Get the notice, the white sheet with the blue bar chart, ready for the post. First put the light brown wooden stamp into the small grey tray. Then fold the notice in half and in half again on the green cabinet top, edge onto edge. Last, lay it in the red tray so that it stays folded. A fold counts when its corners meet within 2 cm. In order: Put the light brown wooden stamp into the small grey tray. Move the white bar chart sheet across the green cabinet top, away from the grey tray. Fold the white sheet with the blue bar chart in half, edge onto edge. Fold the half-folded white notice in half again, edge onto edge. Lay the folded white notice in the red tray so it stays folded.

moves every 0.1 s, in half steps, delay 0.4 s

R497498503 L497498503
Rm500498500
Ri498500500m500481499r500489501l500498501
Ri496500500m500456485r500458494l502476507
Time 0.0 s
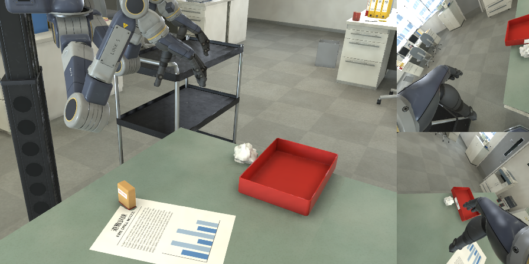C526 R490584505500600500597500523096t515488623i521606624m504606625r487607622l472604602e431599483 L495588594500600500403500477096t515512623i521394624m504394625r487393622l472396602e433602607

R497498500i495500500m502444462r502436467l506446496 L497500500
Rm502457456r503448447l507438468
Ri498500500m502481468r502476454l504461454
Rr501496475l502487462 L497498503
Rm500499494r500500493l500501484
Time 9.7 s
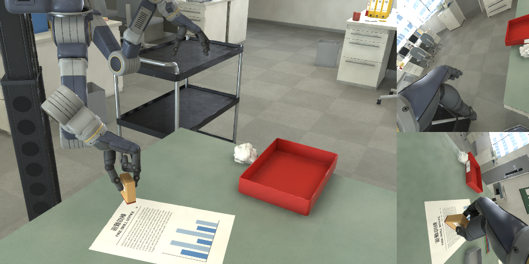C526 R463629447517593467589500545010t515529625i515562626m506545563r490543556l478542551e415626507 L495588594500600500403500477096t515512623i521394624m504394625r487393622l472396602e433602607

R522496430499538499500
R519496430499538499500
R517498430497536500500
R518498428497536500500
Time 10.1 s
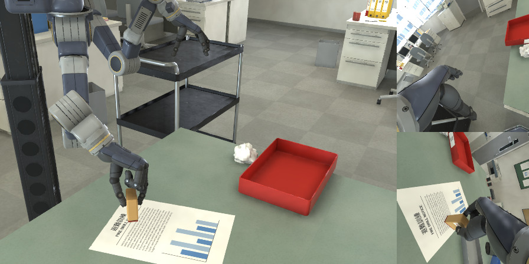C526 R468629431507593464598500519010t515529625i515562626m506545563r490543556l478542551e419622502 L495588594500600500403500477096t515512623i521394624m504394625r487393622l472396602e433602607

R522496427497536500500
R524496429497536500500
R522498430499536499500
R521498429499538499500
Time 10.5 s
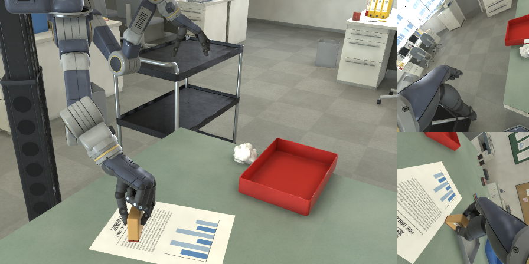C526 R472629414497593463600500491010t515529625i515562626m506545563r490543556l478542551e423617496 L495588594500600500403500477096t515512623i521394624m504394625r487393622l472396602e433602607

R519498430499536501500
R516506438499534501500
R513516452497528500500
R508528471497516500500
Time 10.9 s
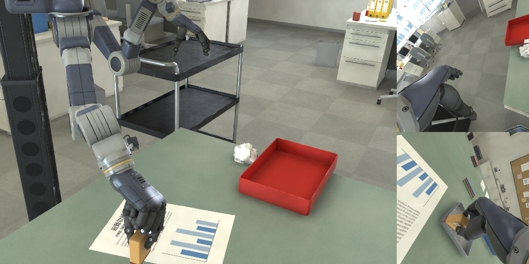C526 R477629398487593466593500464010t515529625i515562626m506545563r490543556l478542551e429608489 L495588594500600500403500477096t515512623i521394624m504394625r487393622l472396602e433602607

R502538485
R499548493
R497546497t501510497i501490497
R499528501499500499500t500503499i500497499
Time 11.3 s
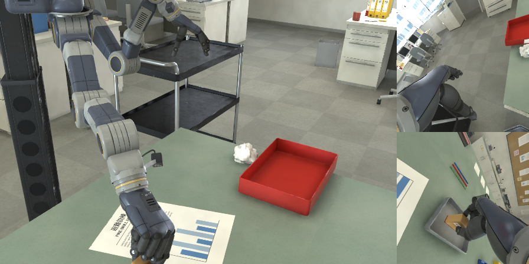C526 R480632385479593470583501444010t515529625i515562626m506545563r490543556l478542551e435595483 L495588594500600500403500477096t515512623i521394624m504394625r487393622l472396602e433602607

Rt500499500i500501500
Rt500498500i500502500
Rt501497500i500503500
Rt501496500i500505500m500500501
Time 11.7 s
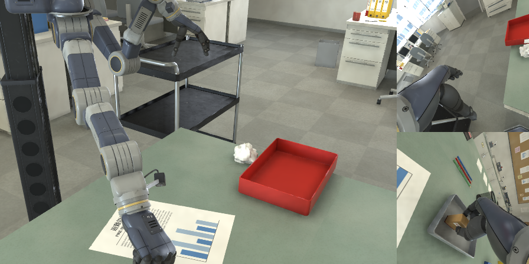C526 R481642383478593470582501443010t515528624i515562626m506545563r490543556l478542551e435593482 L495588594500600500403500477096t515512623i521394624m504394625r487393622l472396602e433602607

Rt501489500i500513500m500501504r500499502l500499501
Rt500487500i500516500m500500505r500498506l501498505
Rm500500506r500498504l500498504
Rm500500505r500497504l501499506
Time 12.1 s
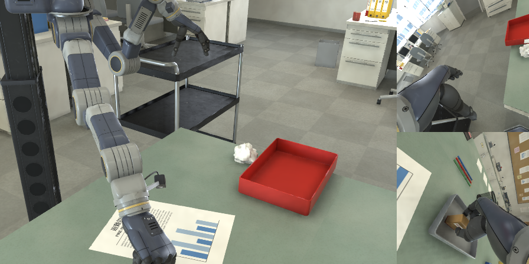C526 R481643384479593469582500443015t515525625i515565626m506545563r490543556l478542551e435593482 L495588594500600500403500477096t515512623i521394624m504394625r487393622l472396602e433602607

Rt500499500m500499505r500499505
Rm500499504l501500504
Rl500500502
Rr500500502
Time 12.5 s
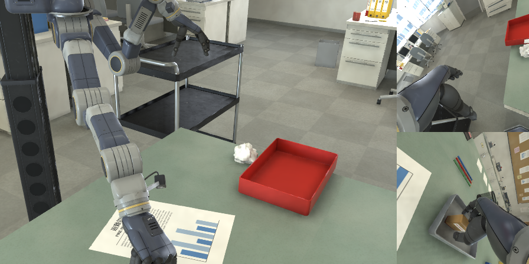C526 R481643384479593469582500443035t515513625i515581626m506545569r490541560l478540555e435593482 L495588594500600500403500477096t515512623i521394624m504394625r487393622l472396602e433602607

Rr500500501
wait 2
R494454505
R494412514
R493416534506496497500
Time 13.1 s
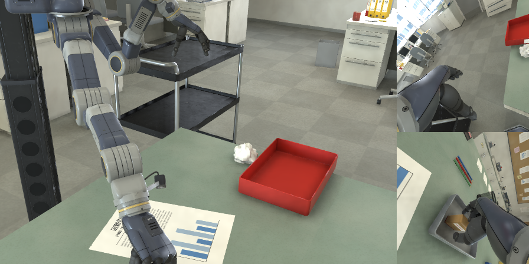C526 R481643384479593469582500443035t515512625i515582626m506544574r490540566l478539559e435593482 L495588594500600500403500477096t515512623i521394624m504394625r487393622l472396602e433602607

R497444555510490496500
R500476576516484493500
R504500595520480492500e486548526
R506508601522480491500
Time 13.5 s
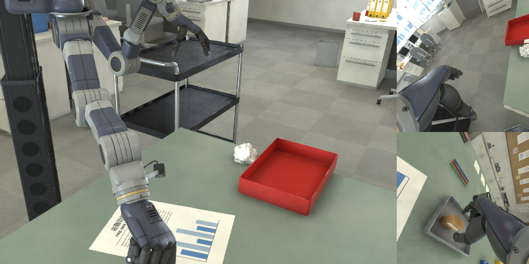C526 R481634384479593469582500443035t515512625i515582626m506544574r490540566l478539559e435594482 L495588594500600500403500477096t515512623i521394624m504394625r487393622l472396602e433602607

R509506601522480491500
R510506602523478492500
R509506601523478492500
R508506599522480491500
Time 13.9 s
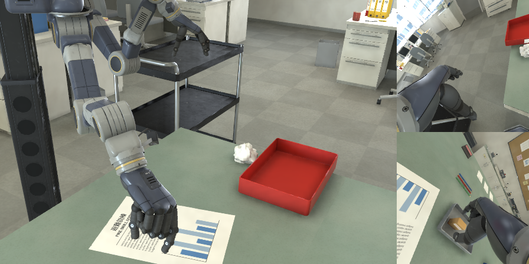C526 R482627401486596477588501452035t515512625i515582626m506544574r490540566l478539559e433603487 L495588594500600500403500477096t515512623i521394624m504394625r487393622l472396602e433602607

R507506592520480492500
R502504558514486495500
R499502520
R498500504
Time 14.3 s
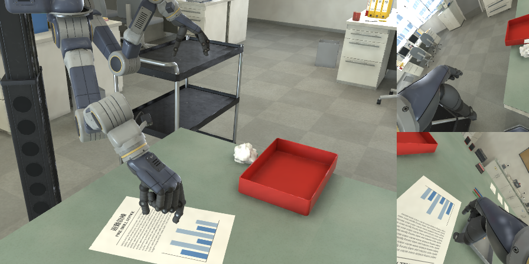C526 R485629423496599490594501467035t515512625i515582626m506544574r490540566l478539559e432612495 L495588594500600500403500477096t515512623i521394624m504394625r487393622l472396602e433602607

hold
hold
Li499500500m500507500r500502500
Li497500500m500533494r500520501l501508504
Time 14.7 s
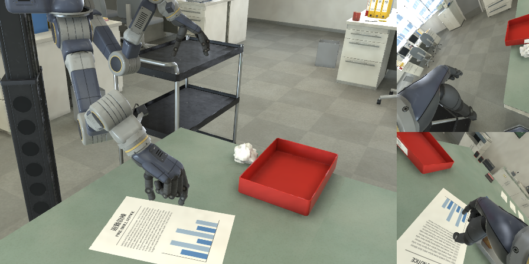C526 R486630436500600500597500476035t515512625i515582626m506544574r490540566l478539559e431616499 L495588595500600500403500477096t515512623i521394624m504394625r487393622l472396602e433602607

Li495500500m501556473r501552487l503537506
Li495500500m502552456r502563458l507561486
Lm502529460r502544447l507555457
Lm501509477r502516459l505528452
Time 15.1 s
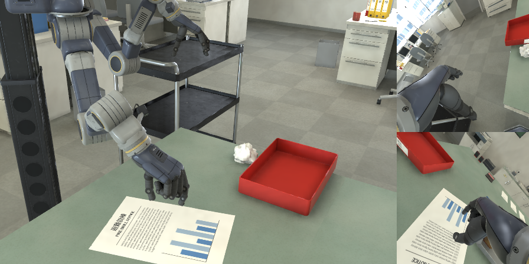C526 R486630436500600500597500476035t515512625i515582626m506544574r490540566l478539559e431616499 L495588594500600500403500477096t515512623i521394624m504395625r487393622l472396602e433602607

Lm501503492r501502485l501504471
Lm500501494l500499491
Lm500500496r500500498l500500498
Lr500499497l500500498
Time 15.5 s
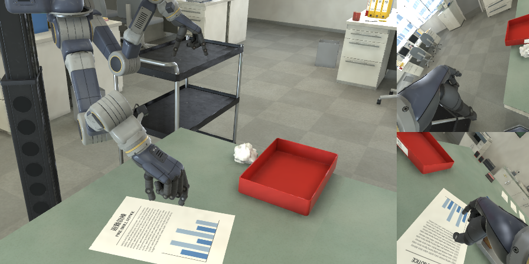C526 R486630436500600500597500476035t515512625i515582626m506544574r490540566l478539559e431616499 L495588594500600500403500477072t515512623i516395624m506455585r489459585l478457590e433602607

Lr500499497
hold
hold
hold
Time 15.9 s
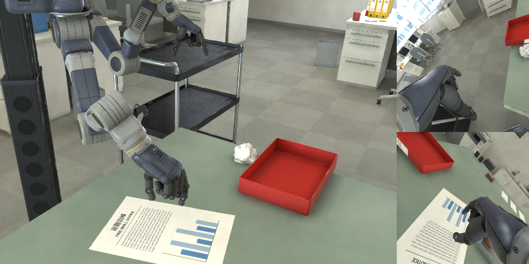C526 R486630436500600500597500476035t515512625i515582626m506544574r490540566l478539559e431616499 L495588594500600500403500477072t515512623i515395624m506457575r490461569l479461561e433602607

hold
hold
hold
hold
